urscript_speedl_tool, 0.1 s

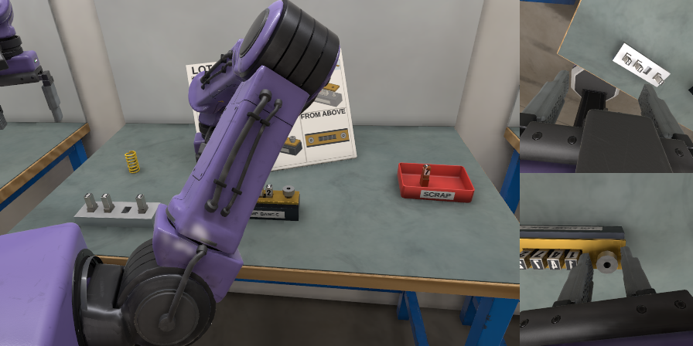R -105 451 701, 0 100 -1, -100 0 -6, 38. L -474 270 702, 0 100 0, 97 0 25, 94. Camera 519, -3 52 86, 100 5 0

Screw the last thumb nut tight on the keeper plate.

speedl(in_tool([0.003, -0.002, 0.000, 0.01, 0.00, -1.04]), a=5) # right
rq_move(153) # right
speedl(in_tool([0.000, 0.000, 0.000, 0.00, 0.00, 0.00]), a=5) # left
rq_move(0) # left
